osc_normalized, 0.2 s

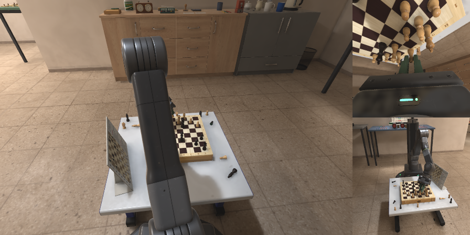R 699 36 508, 43 -36 -83, 63 77 0, 12. Base. Camera -82 1 1075, 79 1 -61, 1 -100 0

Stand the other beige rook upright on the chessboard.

[-0.002, -0.003, -0.015, -0.008, 0.005, 0.001, 0.85, 0.000, 0.000, 0.000]
